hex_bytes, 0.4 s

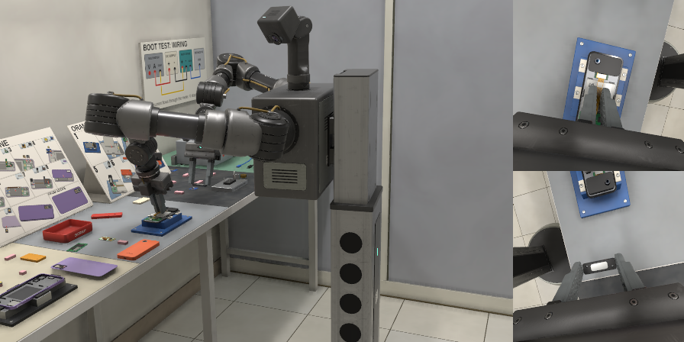R -200 501 1882, -14 94 -30, -91 0 42, 51. L -306 541 1725, 14 94 31, 90 0 -43, 8. Base. Camera 1396, -1 24 97, 100 3 0

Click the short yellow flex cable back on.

800800800800800800AF47FD7FC8037F38027FBCA8800800800
